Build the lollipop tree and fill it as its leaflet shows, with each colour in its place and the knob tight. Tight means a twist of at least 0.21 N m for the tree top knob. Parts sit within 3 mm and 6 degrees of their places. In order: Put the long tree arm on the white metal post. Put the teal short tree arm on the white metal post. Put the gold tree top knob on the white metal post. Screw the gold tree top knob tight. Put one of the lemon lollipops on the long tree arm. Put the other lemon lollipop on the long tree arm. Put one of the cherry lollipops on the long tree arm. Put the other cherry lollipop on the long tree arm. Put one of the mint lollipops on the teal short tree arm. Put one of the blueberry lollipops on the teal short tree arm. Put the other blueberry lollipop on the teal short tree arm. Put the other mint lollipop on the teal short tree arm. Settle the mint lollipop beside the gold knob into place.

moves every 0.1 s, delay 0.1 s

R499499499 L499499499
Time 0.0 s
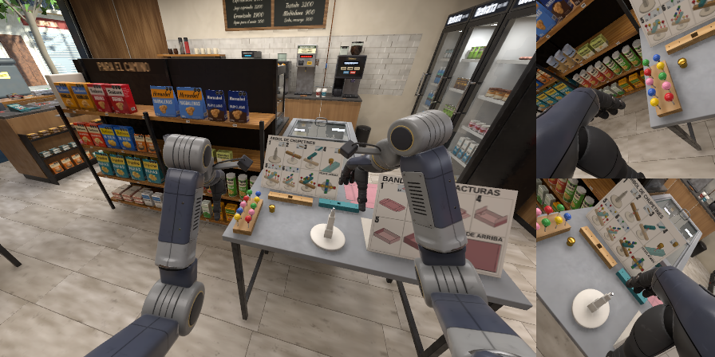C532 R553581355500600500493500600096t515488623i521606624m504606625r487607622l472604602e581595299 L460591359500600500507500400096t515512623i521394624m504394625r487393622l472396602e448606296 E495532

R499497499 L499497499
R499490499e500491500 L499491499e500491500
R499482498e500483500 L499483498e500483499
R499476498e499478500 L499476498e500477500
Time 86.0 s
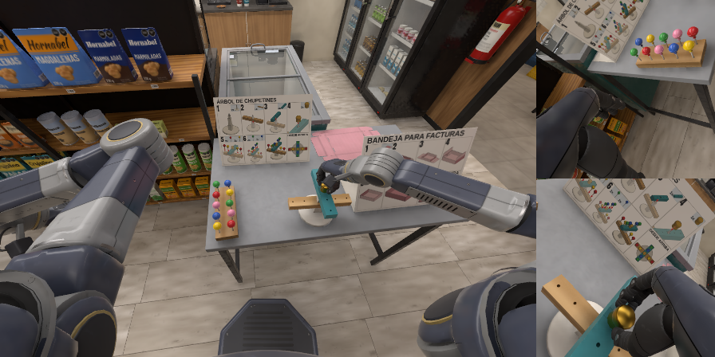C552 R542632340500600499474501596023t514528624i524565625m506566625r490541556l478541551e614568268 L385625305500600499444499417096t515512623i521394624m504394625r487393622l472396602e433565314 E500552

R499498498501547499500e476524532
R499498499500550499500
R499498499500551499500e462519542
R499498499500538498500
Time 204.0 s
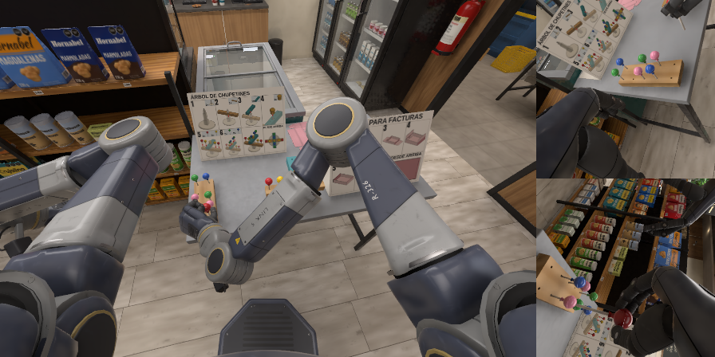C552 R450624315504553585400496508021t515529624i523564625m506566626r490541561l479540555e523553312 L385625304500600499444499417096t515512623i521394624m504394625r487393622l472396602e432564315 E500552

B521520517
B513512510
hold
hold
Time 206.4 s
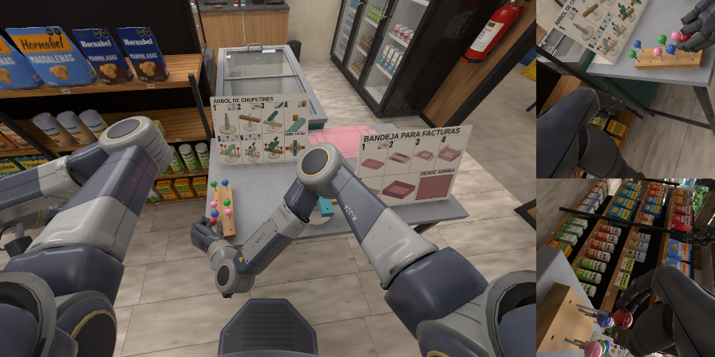C552 R450648315505551586400496508021t515529624i523564625m506566626r490541561l479540555e524575308 L385624305500600499444499417096t515512623i521394624m504394625r487393622l472396602e434564315 E500552

hold
hold
hold
R501498499
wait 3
R500502500
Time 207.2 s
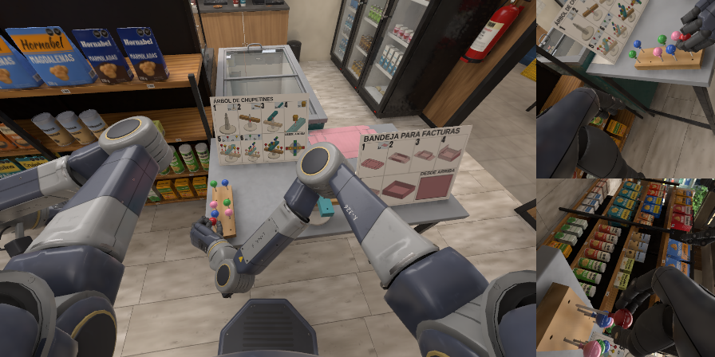C552 R449647315505551586400496508021t515529624i523564625m506566626r490541561l479540555e524575309 L385624305500600499444499417096t515512623i521394624m504394625r487393622l472396602e434564315 E500552

R499504500
R500505500
R501504499
R501503499
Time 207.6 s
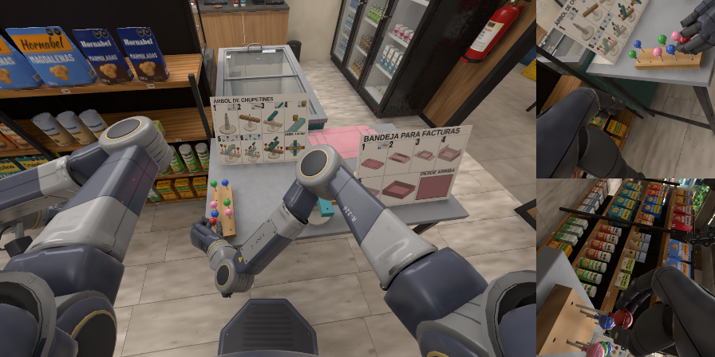C552 R449649316505551586400496508021t515529624i523564625m506566626r490541561l479540555e523576308 L385624305500600499444499417096t515512623i521394624m504394625r487393622l472396602e434564315 E500552

hold
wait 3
R500500499
R500502499
R501503499
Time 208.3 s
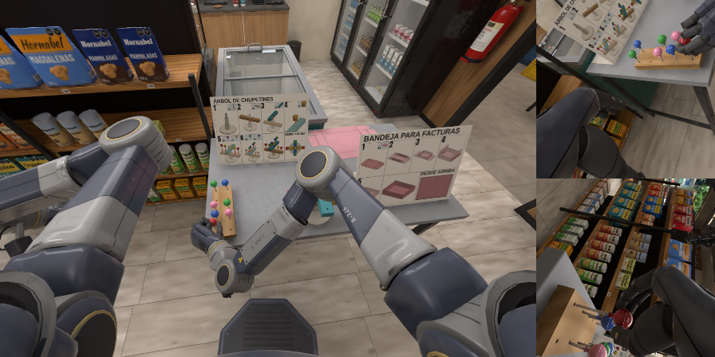C552 R449650316505551586400496508021t515529624i523564625m506566626r490541561l479540555e523577308 L385624305500600499444499417096t515512623i521394624m504394625r487393622l472396602e434564315 E500552

R501503499
R501502499
hold
hold
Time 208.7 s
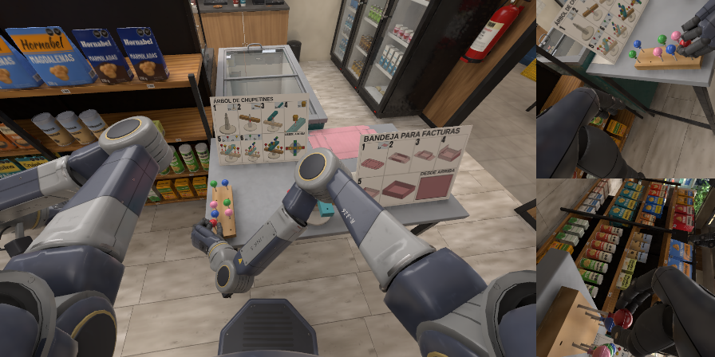C552 R449651316505551586400496508021t515529624i523564625m506566626r490541561l479540555e523578308 L385624305500600499444499417096t515512623i521394624m504394625r487393622l472396602e434564315 E500552

hold
R501502499
R501504499
R500506499
R500507499e503509498
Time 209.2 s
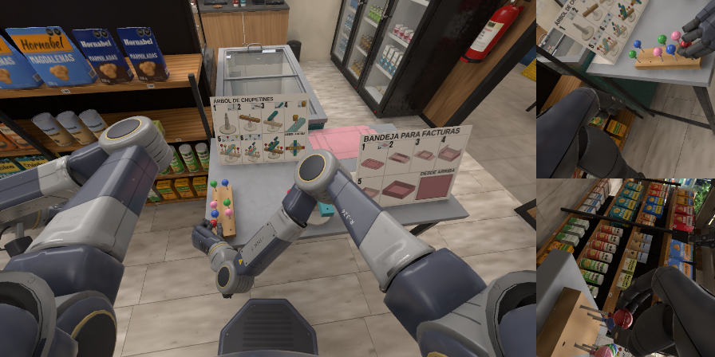C552 R449652316505551586400496508021t515529624i523564625m506566626r490541561l479540555e523578307 L385624305500600499444499417096t515512623i521394624m504394625r487393622l472396602e434564315 E500552

R501506499e507511499
R502504499e507510499
Re504506499
hold
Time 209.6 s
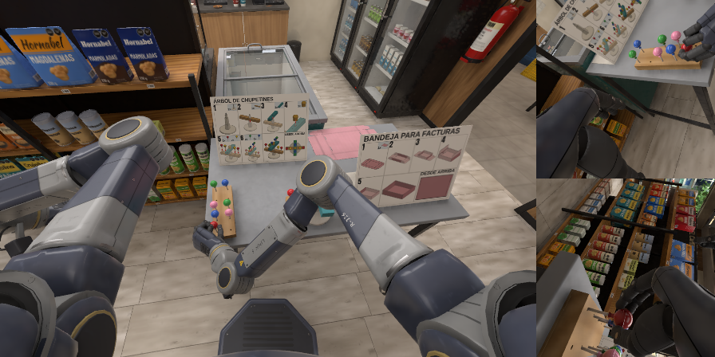C552 R449655316505551586400496508021t515529624i523564625m506566626r490541561l479540555e525583306 L385624305500600499444499417096t515512623i521394624m504394625r487393622l472396602e434564315 E500552

hold
hold
Rt500502500i500499500m500499500
Rt499500500i500499500m500499500
Rt500499500i500502500m500502500
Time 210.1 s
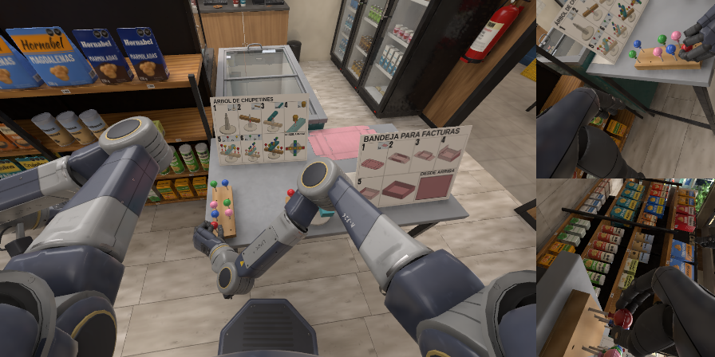C552 R449656316505551586400496508021t514529624i523564625m506566626r490541561l479540555e525583306 L385624305500600499444499417096t515512623i521394624m504394625r487393622l472396602e434564315 E500552

Rt500497500i500503500m500503500
Rt500496500i500505500m500504500
Rt500494500i500506500m500505500r500500501l500500501
Rt501496500i500505500r500500502l500499502
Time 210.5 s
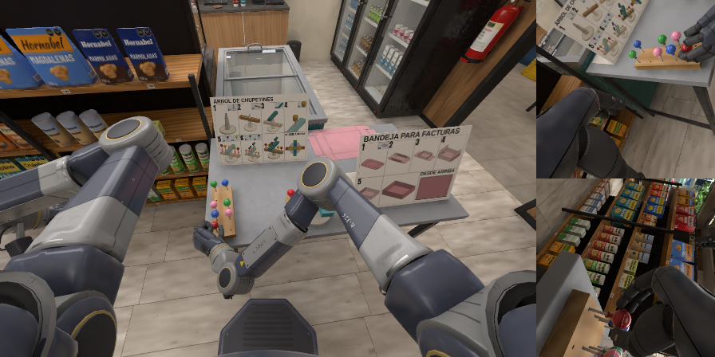C552 R449656316505551586400496508029t514525624i523568625m506570626r490541561l479540555e525583306 L385624305500600499444499417096t515512623i521394624m504394625r487393622l472396602e434564315 E500552

Rt501497500m500502499l500499503
Rr500500502
Rr500500502l500500502
Rr500500502
Rl501500502
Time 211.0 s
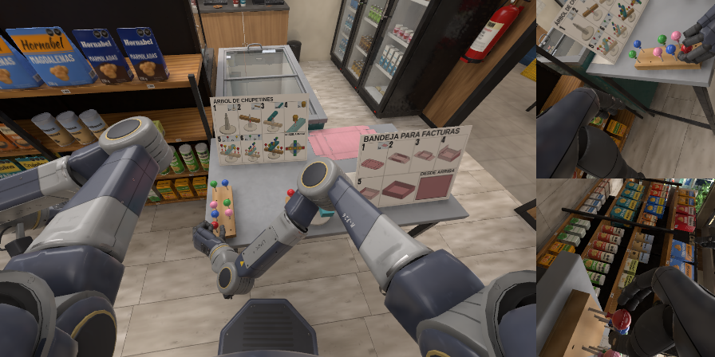C552 R449656316505551586400496508036t515521624i523572625m506573625r490541564l478539558e525583306 L385624305500600499444499417096t515512623i521394624m504394625r487393622l472396602e434564315 E500552

R501500499499500501500r500499501
R500499499496502502500r500499501
R500499499492504502500
R501498500489505503500
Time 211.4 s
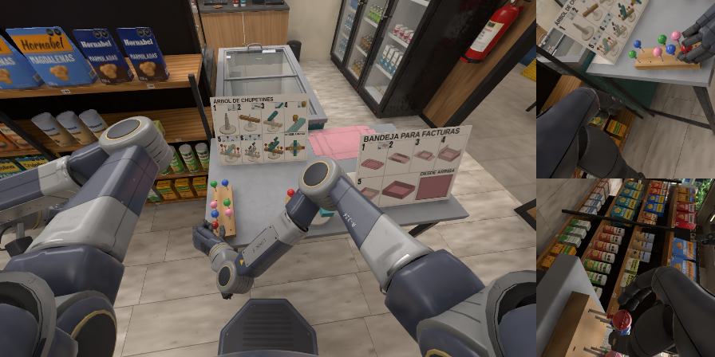C552 R449656315505555583401495510036t515521624i523572625m506573625r490540566l479539560e526583307 L385624305500600499444499417096t515512623i521394624m504394625r487393622l472396602e434564315 E500552

R501498501487506504500
R501497501486507505500
R501497501485507505500e512497504
R501498501485507505500
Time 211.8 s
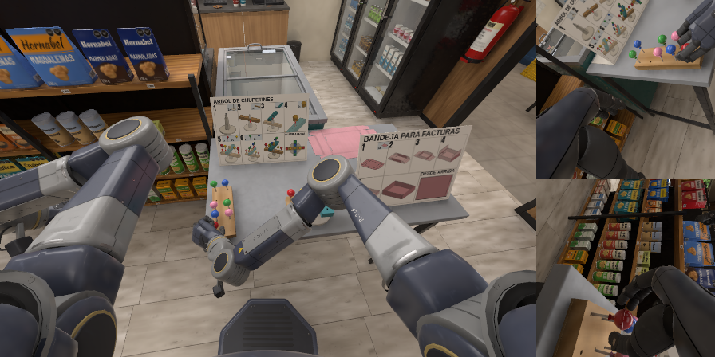C552 R449656316509571570403492521036t515521624i523572625m506573625r490540566l479539560e530583308 L385624305500600499444499417096t515512623i521394624m504394625r487393622l472396602e434564315 E500552

R501497502485507505500
R501497501484507505500
R501497502484507505500e512497503
R502498502485507505500
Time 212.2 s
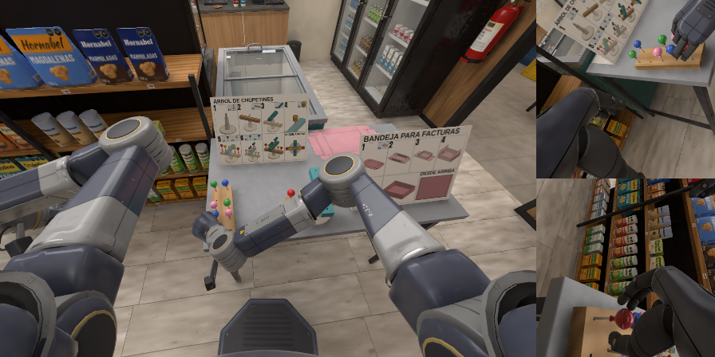C552 R449656316509586550406491533036t515521624i523572625m506573625r490540566l479539560e536583309 L385624305500600499444499417096t515512623i521394624m504394625r487393622l472396602e434564315 E500552

R502498502485507505500
R502499502484507504500
R501498502484507504500
R500497502485508505500e508499501
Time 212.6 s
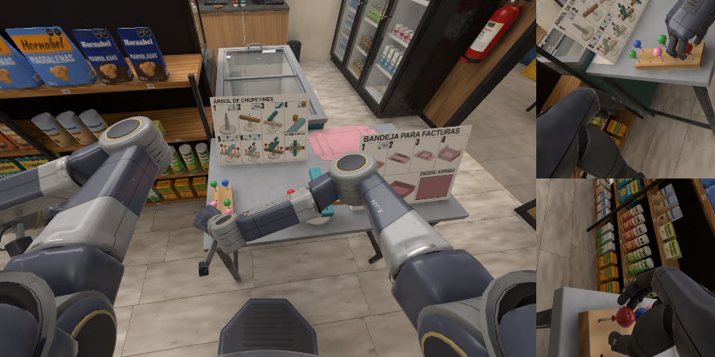C552 R449655316507596528411494545036t515521624i523572625m506573625r490540566l479539560e541583310 L385624305500600499444499417096t515512623i521394624m504394625r487393622l472396602e434564315 E500552

R501498502486507505500
R502498502487506505500
R502498501489505504500
R502499500491504503500
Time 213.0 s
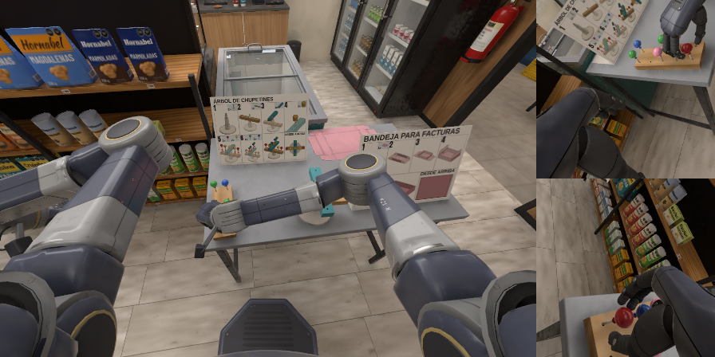C552 R449655316502600507416498555036t515521624i523572625m506573625r490540566l479539560e546583310 L385624305500600499444499417096t515512623i521394624m504394625r487393622l472396602e434564315 E500552

R501500500495503502500
hold
R501499499500500500500
hold
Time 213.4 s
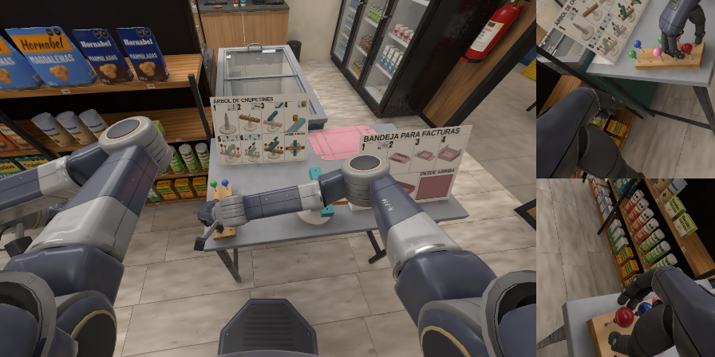C552 R449655316499600500418499558036t515521624i523572625m506573625r490540566l479539560e547584310 L385624305500600499444499417096t515512623i521394624m504394625r487393622l472396602e434564315 E500552

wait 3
R502500499
hold
hold
R501500499
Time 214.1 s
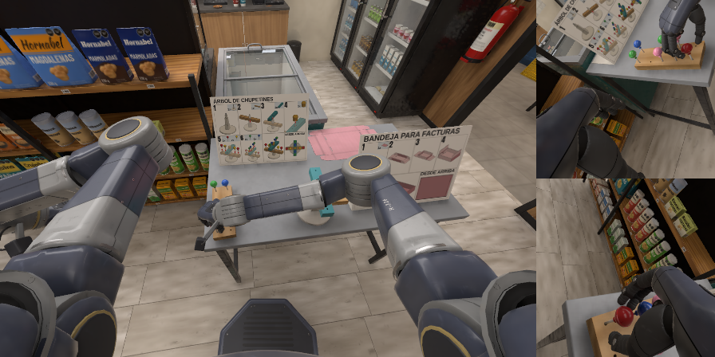C552 R449655316500600500418500557036t515521624i523572625m506573625r490540566l479539560e548583310 L385624305500600499444499417096t515512623i521394624m504394625r487393622l472396602e434564315 E500552

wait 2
R500500501
R500501502
R500501501
hold
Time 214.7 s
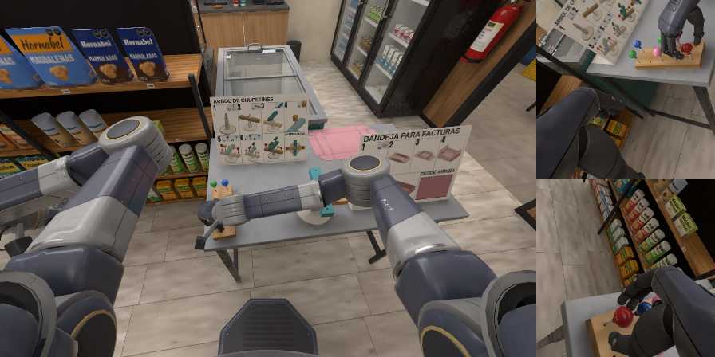C552 R449655317500600500418500557036t515521624i523572625m506573625r490540566l479539560e547584310 L385624305500600499444499417096t515512623i521394624m504394625r487393622l472396602e434564315 E500552

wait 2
R501499500t500505500i500495500m500492500
Rm500490500
Rt500505500i500495500m500495500
Rt500504500i500495500m500496500
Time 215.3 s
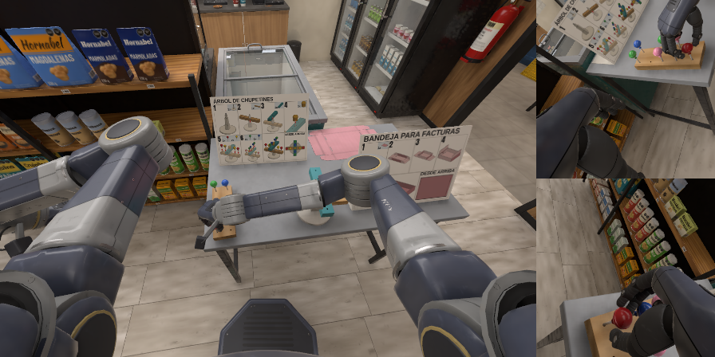C552 R449656318500600500418500557026t515525624i523568626m506565625r490540566l479539560e547584310 L385624305500600499444499417096t515512623i521394624m504394625r487393622l472396602e434564315 E500552

Rt500500499i500498500m501500500
Rt500502499m500498499r500500499l500500499
Rr500501498l500500498
Rt500504500i500499500m500498500
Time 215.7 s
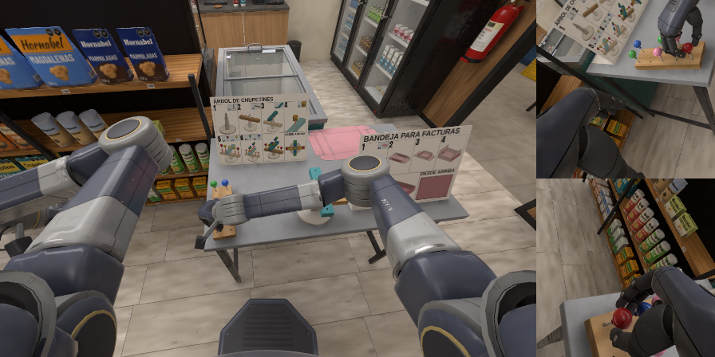C552 R449656318500600500418500557023t515526624i523565626m506564625r490540565l479539559e547584310 L385624305500600499444499417096t515512623i521394624m504394625r487393622l472396602e434564315 E500552

R502500498r500500498l500500498
R502500496t500503500
R502499496i500499499e499497501
R502498496t500503499i500498499m500497499
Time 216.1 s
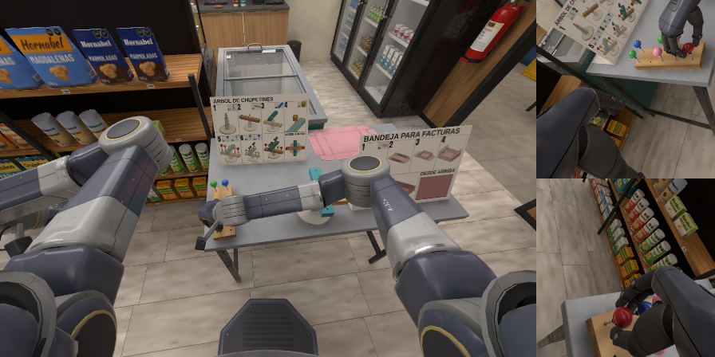C552 R449656317500600500418500558022t515527624i524565626m506564626r490540563l479539557e547584309 L385624305500600499444499417096t515512623i521394624m504394625r487393622l472396602e434564315 E500552

R501496497
R501493499
R500488500
R500484500
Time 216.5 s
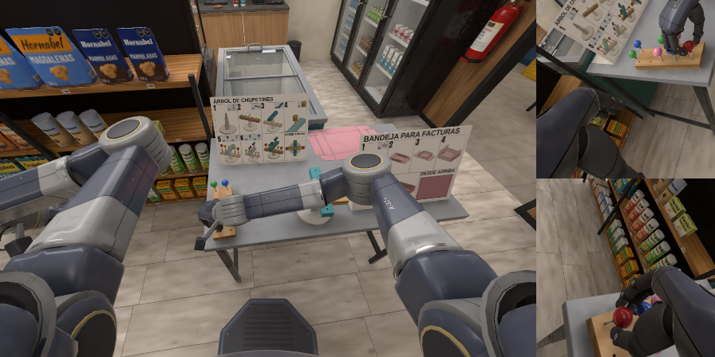C552 R449654316500600500418500557021t515528624i524564625m506563625r490540563l479539557e548582310 L385624305500600499444499417096t515512623i521394624m504394625r487393622l472396602e434564315 E500552

R501477499
R501470498e500482505
R501466498e501477506
R502466498
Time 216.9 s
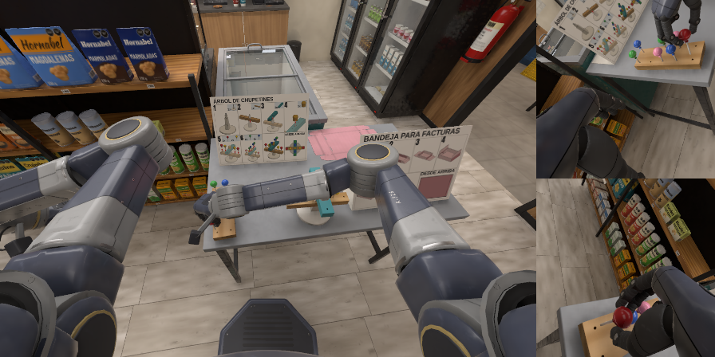C552 R449643316500600500418499558021t515528624i524564625m507563625r490540563l479539557e548577311 L385624305500600499444499417096t515512623i521394624m504394625r487393622l472396602e434564315 E500552

R502473498
R502481499
R502490499
hold
